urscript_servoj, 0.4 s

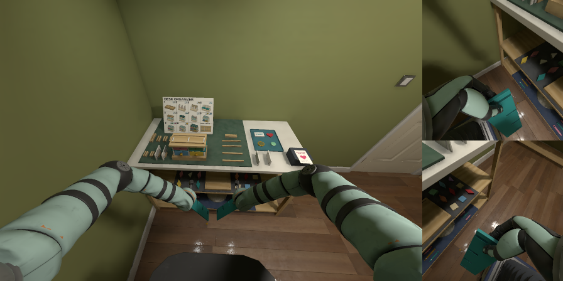R joints 64 23 -120 76 63 -52 -148, 411 -117 830, 30 50 -81, 1 -85 -52, 1, tips 13 32 104, 19 45 105, 3 46 105. L joints 63 24 -118 77 61 -57 -143, 409 124 831, 34 -47 -82, 2 -87 50, 1, tips 14 -32 104, 18 -45 105, 5 -45 104. Torso joints 457. Base. Camera 77 3 1595, 74 3 -68, 4 -100 0
servoj([1.1224, 0.3988, -2.0890, 1.3292, 1.1047, -0.9077, -2.5879]) # right
rq_move(251) # right
set_thumb([0.013, 0.032, 0.104]) # right
set_index([0.019, 0.045, 0.105]) # right
set_middle([0.003, 0.046, 0.105]) # right
servoj([1.0952, 0.4120, -2.0554, 1.3492, 1.0718, -0.9959, -2.5033]) # left
rq_move(252) # left
set_thumb([0.014, -0.032, 0.104]) # left
set_index([0.018, -0.045, 0.105]) # left
set_middle([0.005, -0.045, 0.104]) # left
set_torso([0.457])
set_base([0.000, 0.000, 0.0000])

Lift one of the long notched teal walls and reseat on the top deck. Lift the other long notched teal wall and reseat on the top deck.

servoj([1.1323, 0.4078, -2.0868, 1.3499, 1.1039, -0.9175, -2.5776]) # right
rq_move(255) # right
set_thumb([0.014, 0.047, 0.098]) # right
set_index([0.018, 0.037, 0.102]) # right
set_middle([0.003, 0.040, 0.103]) # right
servoj([1.1140, 0.4169, -2.0682, 1.3728, 1.0740, -0.9982, -2.4831]) # left
rq_move(255) # left
set_thumb([0.016, -0.046, 0.099]) # left
set_index([0.017, -0.036, 0.101]) # left
set_middle([0.004, -0.040, 0.102]) # left
set_torso([0.431])
